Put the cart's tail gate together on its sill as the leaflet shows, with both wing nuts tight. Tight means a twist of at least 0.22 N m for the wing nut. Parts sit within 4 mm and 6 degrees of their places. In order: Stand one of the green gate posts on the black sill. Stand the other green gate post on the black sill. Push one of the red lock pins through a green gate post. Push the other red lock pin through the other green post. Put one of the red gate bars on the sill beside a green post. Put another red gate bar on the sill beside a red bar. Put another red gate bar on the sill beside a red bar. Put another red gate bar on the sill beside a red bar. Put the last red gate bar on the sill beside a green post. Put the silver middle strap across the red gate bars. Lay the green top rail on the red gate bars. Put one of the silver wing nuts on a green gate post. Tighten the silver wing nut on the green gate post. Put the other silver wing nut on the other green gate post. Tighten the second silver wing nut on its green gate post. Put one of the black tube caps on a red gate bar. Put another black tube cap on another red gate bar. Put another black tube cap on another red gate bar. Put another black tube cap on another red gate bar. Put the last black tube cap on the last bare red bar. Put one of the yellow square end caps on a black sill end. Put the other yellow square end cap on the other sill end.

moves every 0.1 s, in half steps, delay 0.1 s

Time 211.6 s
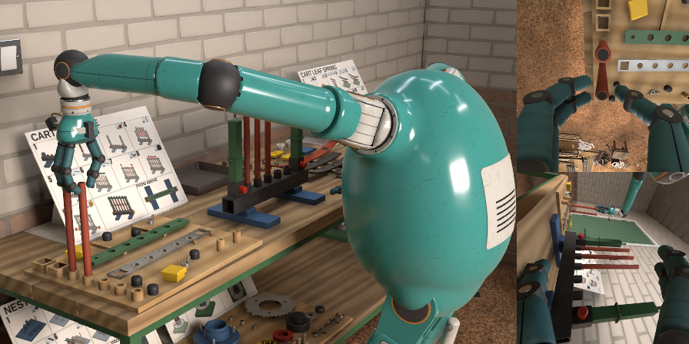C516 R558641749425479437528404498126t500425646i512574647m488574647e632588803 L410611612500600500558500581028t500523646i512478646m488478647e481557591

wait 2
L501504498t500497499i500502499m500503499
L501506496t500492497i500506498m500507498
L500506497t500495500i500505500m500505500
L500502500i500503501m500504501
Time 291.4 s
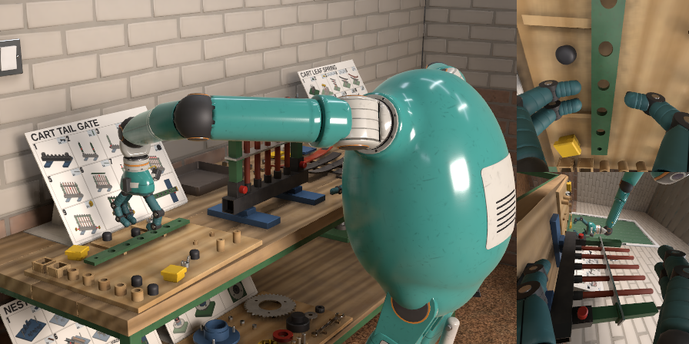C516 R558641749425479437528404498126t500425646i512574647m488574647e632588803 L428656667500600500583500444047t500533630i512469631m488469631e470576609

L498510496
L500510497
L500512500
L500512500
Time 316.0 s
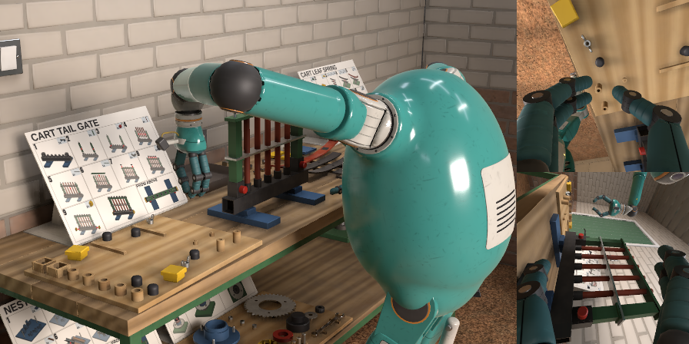C516 R558641749425479437528404498126t500425646i512574647m488574647e632588803 L461626646500600500437500578023t500520644i512480646m488479646e490557578

L492544468500466500500t500501501
L494548472499466502500
L496552476500468500500
L495554478500470500500
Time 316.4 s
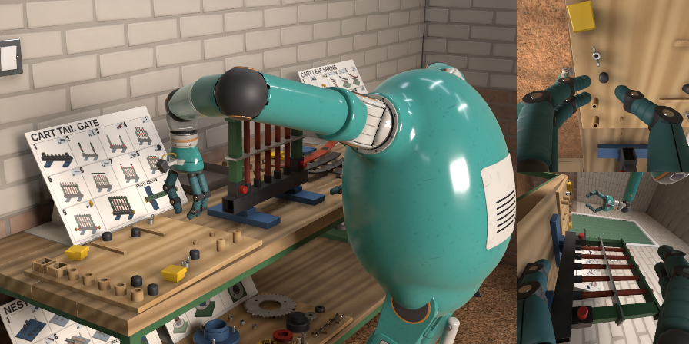C516 R558641749425479437528404498126t500425646i512574647m488574647e632588803 L459636639500600500418500558028t500523646i512478646m488478646e492559575

L495550478500472500500
L498544483500478500500
L502540488500484500500
L502534494500490500500
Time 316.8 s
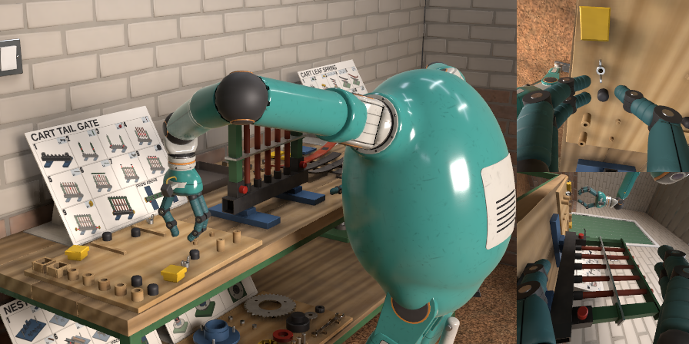C516 R558641749425479437528404498126t500425646i512574647m488574647e632588803 L458647635500600500408500540028t500523646i512478646m488478646e492561574

L500526497500494500500
L498516499
L500510500
L500506500e499494504
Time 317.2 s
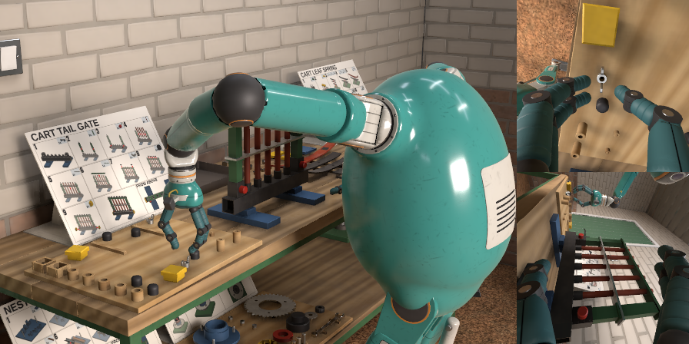C516 R558641749425479437528404498126t500425646i512574647m488574647e632588803 L459653634500600500406500535028t500523646i512478646m488478646e491562575

hold
hold
hold
Li500501500
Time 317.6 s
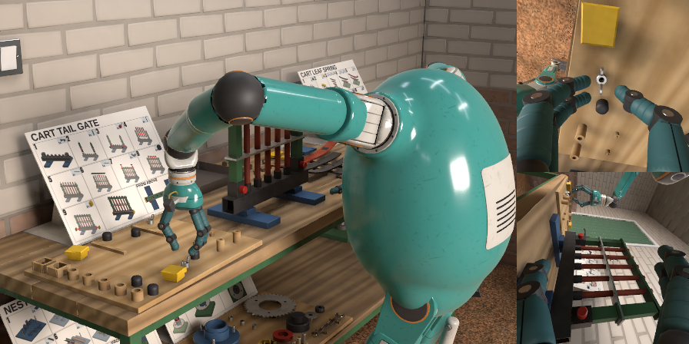C516 R558641749425479437528404498126t500425646i512574647m488574647e632588803 L459654634500600500406500535028t500523646i512478646m488478646e491561576

L498500499
L498502499
L498506499
L499510502
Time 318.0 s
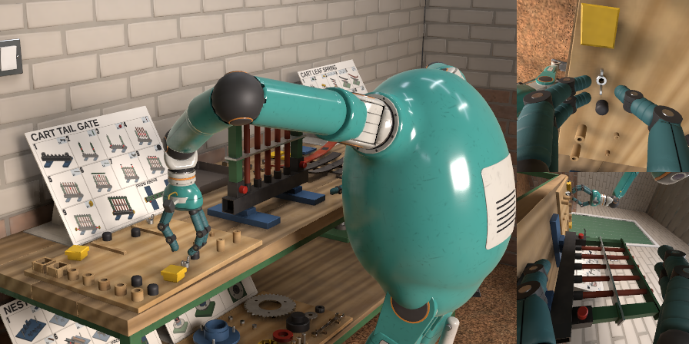C516 R558641749425479437528404498126t500425646i512574647m488574647e632588803 L458654633500600500406500535028t500523646i512478646m488478646e491561576

L497512500t500499500m500501500
L498510499499500502500
L498510499
L498510499
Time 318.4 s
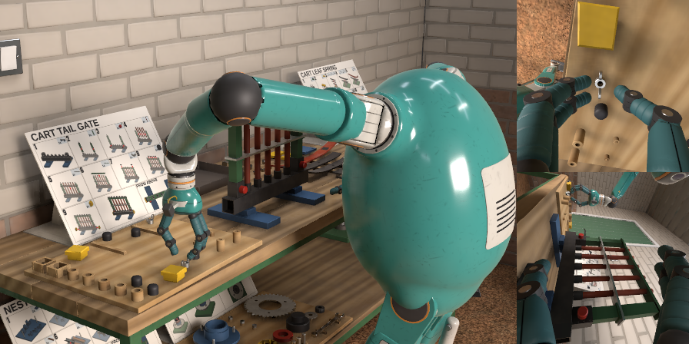C516 R558641749425479437528404498126t500425646i512574647m488574647e632588803 L458656633500600500406500535027t500522646i512478646m488478646e490561576

L498510499
L499510502
L499510502
L497510500
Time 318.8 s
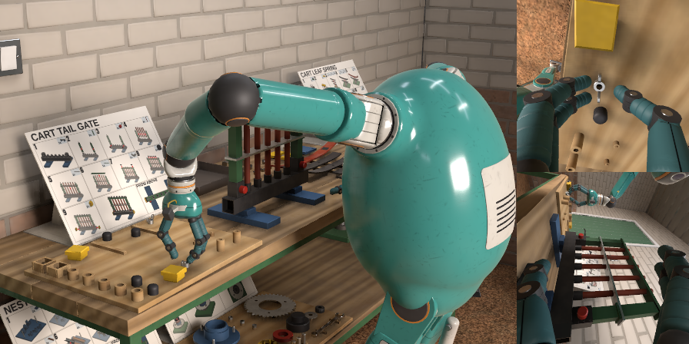C516 R558641749425479437528404498126t500425646i512574647m488574647e632588803 L458659634500600500406500535026t500522646i512478646m488479646e489562577

L497508500
L500506500
L502504501
L502506501500502500500
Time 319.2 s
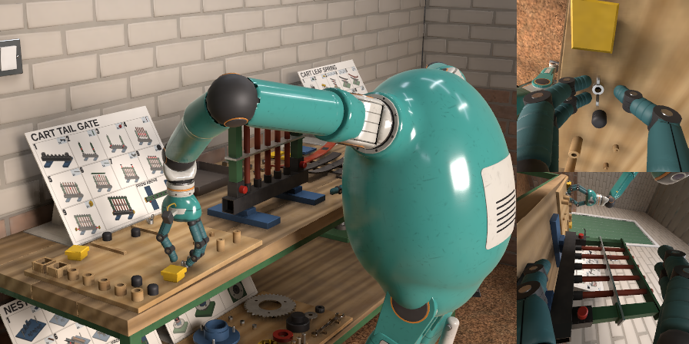C516 R558641749425479437528404498126t500425646i512574647m488574647e632588803 L457660633500600500406500535026t500522646i512478646m488479646e488562578

L500506500
L498504499
L498504499
hold
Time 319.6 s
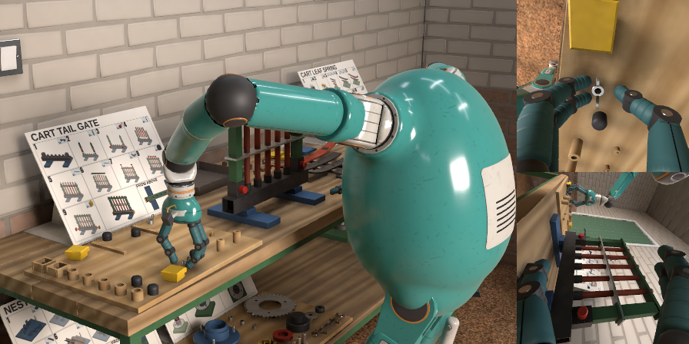C516 R558641749425479437528404498126t500425646i512574647m488574647e632588803 L457661633500600500407500536026t500522646i512478646m488479646e488562578

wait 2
Lt500498499i500501500m500501500
L503500500t500493498i500505499m500504499
L504502501t500497499i500502500m500501500
L504502501t500490497i500507498m500507498
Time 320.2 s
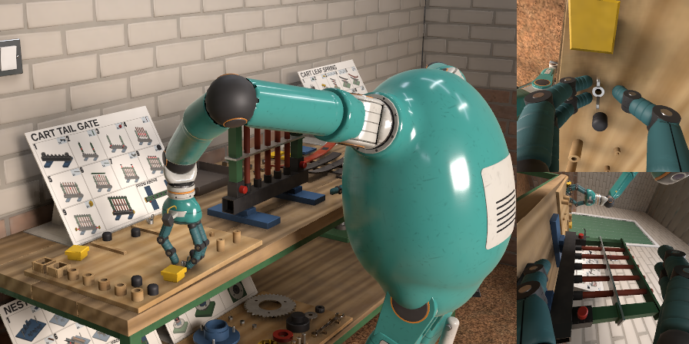C516 R558641749425479437528404498126t500425646i512574647m488574647e632588803 L458662633500600500407500536021t500519644i512481646m488480646e488562578

L503502500t500499500i500501500m500501500
Lt500493498i500506498m500506498
Lt500506502i500497501m500498501
hold
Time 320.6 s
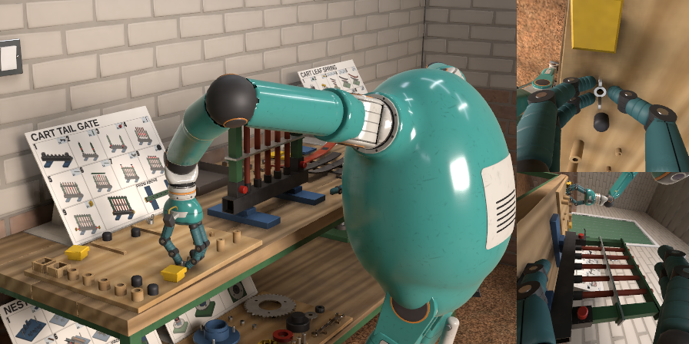C516 R558641749425479437528404498126t500425646i512574647m488574647e632588803 L458662633500600500407500536012t500513643i512485645m488484645e488563578

hold
Lt500497501i500503501m500503501
Lt500496501
hold
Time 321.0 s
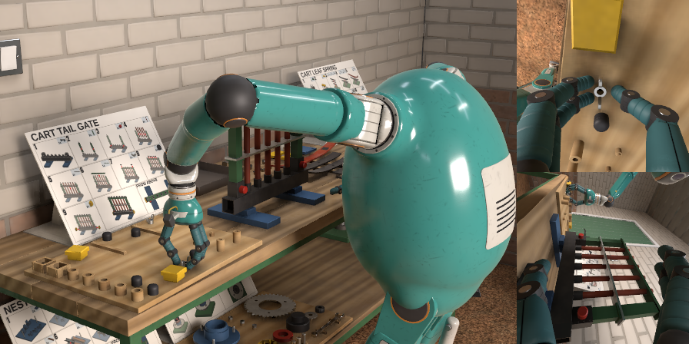C516 R558641749425479437528404498126t500425646i512574647m488574647e632588803 L458662633500600500407500536017t500518645i512483647m488483646e488563578

Lt500495500i500505500m500505500
Lt500494500i500505500m500505500
Lt500494500i500505500m500505500
Lt500500499i500506500m500500499
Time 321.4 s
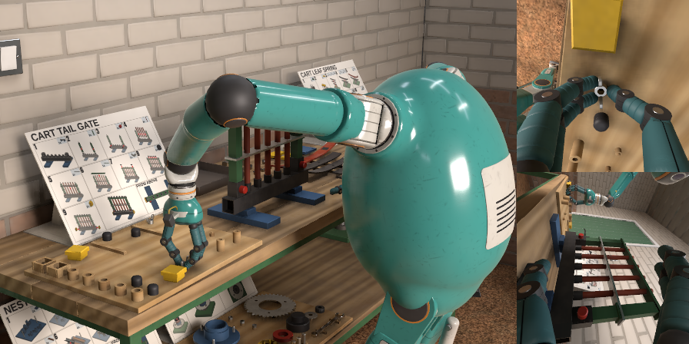C516 R558641749425479437528404498126t500425646i512574647m488574647e632588803 L458662633500600500407500536008t500513646i512488647m488487647e488563578

Lt500496498i500502499m500503499
Lt500493497i500504498m500506498
Li500502498m500505498
Li500503498m500505498
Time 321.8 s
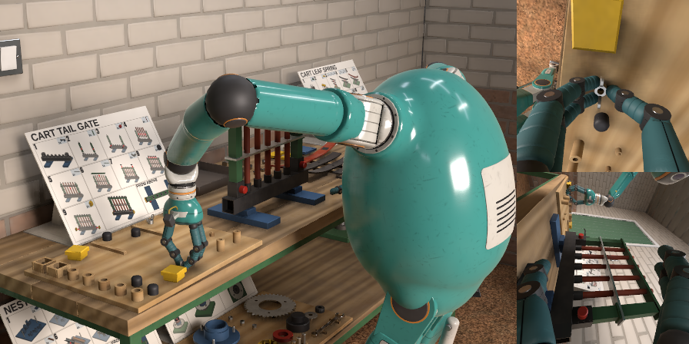C516 R558641749425479437528404498126t500425646i512574647m488574647e632588803 L458662633500600500407500536006t500512646i512489647m488488647e488563578

hold
hold
L500496500i500505499m500506498
L500492500t500493497i500505498
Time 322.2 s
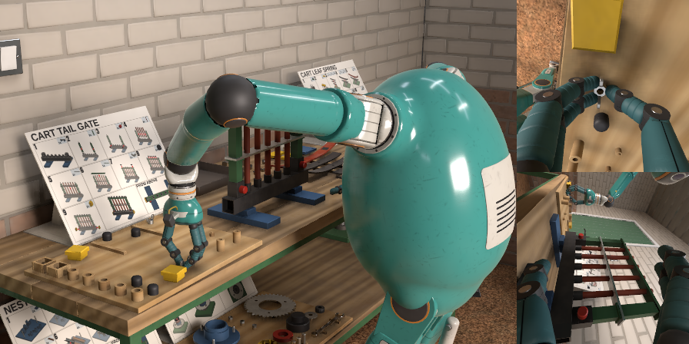C516 R558641749425479437528404498126t500425646i512574647m488574647e632588803 L458662633500600500407500536006t500512646i512489646m488488647e488563578

L500488500
L500484500m500507497
L500482500
L500484500
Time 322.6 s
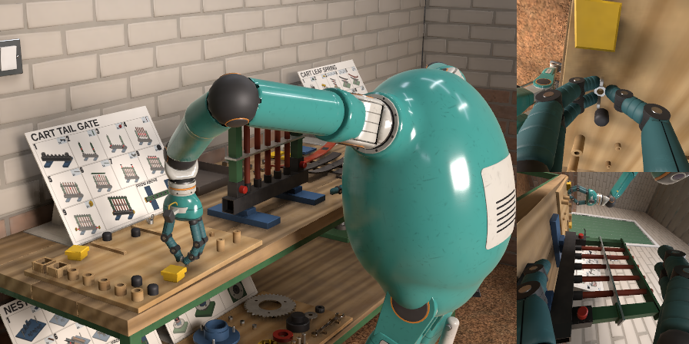C516 R558641749425479437528404498126t500425646i512574647m488574647e632588803 L458659633500600500407500536006t500511645i512489646m488488647e489562577

L501484498
L501484498
L500488500
L499492502
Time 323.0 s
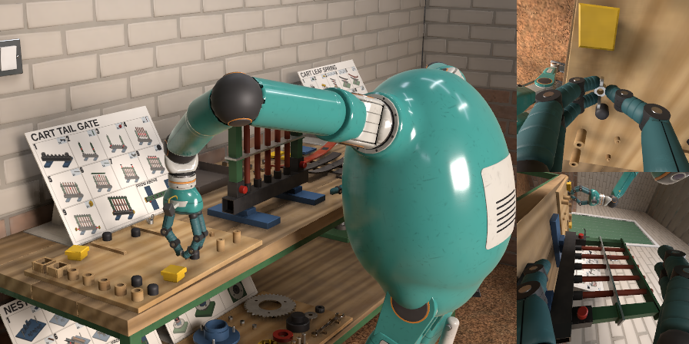C516 R558641749425479437528404498126t500425646i512574647m488574647e632588803 L458655633499600500407500536006t500511645i512489646m488488647e490561576

L497494500
hold
L500500500
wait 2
L503494503
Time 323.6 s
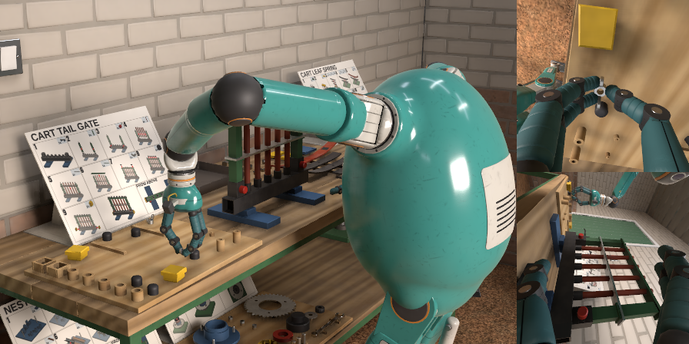C516 R558641749425479437528404498126t500425646i512574647m488574647e632588803 L458655633500600500407500536006t500511645i512489646m488488647e490561576

L506484508
L509470518500502500500
L513460526
L516448531500502500500
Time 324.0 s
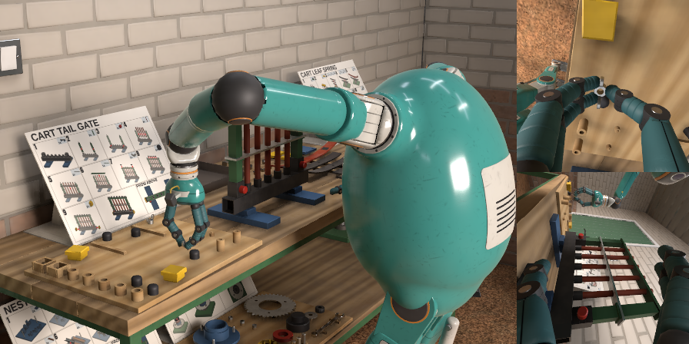C516 R558641749425479437528404498126t500425646i512574647m488574647e632588803 L459650636499600500407500537006t500511645i512489646m488488647e491561576

L521440535500504500500
L521438538500504500500
L522440539501504498500
L521440538501504498500
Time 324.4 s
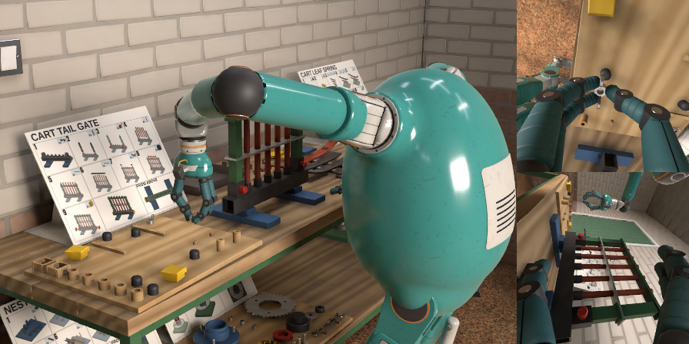C516 R558641749425479437528404498126t500425646i512574647m488574647e632588803 L464637644499600500408499539006t500511645i512489646m488488647e491559576

L521438538500504500500
L525436536498504499500e495478519
L528436536
L526440541500504500500
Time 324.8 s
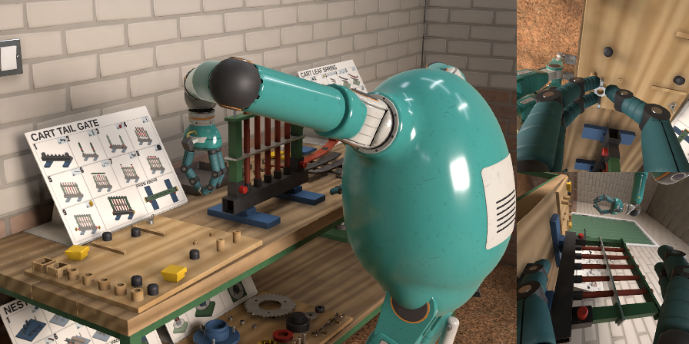C516 R558641749425479437528404498126t500425646i512574647m488574647e632588803 L469623652500600500409500541006t500511645i512489646m488488647e489555580

L523444547
L521442553501504498500
L523442557e485464550
L526442560498502499500
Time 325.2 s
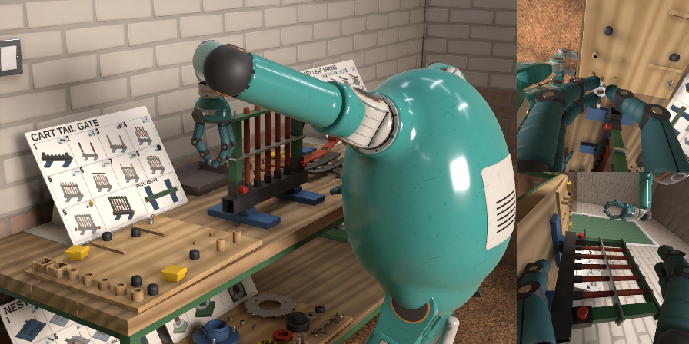C516 R558641749425479437528404498126t500425646i512574647m488574647e632588803 L474610662500600500410500544006t500511645i512489646m488488647e486550587

L529440562500502500500
L529444562500504500500
L528444561
L525444561500502500500e499462561
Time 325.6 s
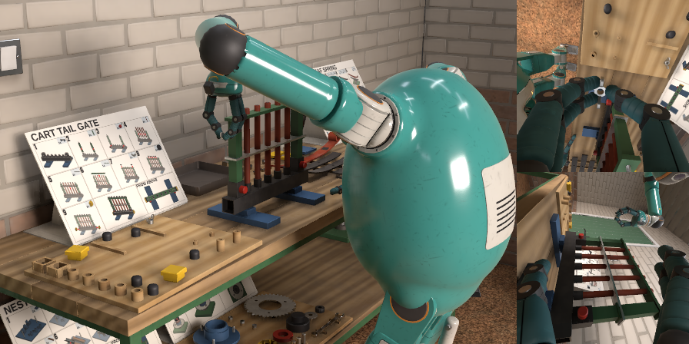C516 R558641749425479438528404498126t500425646i512574647m488574647e632588803 L480598676500600500411500546006t500511645i512489646m488488647e484542600

L524448563501504498500
L527458566
L531466569500504500500
L534480569500506500500
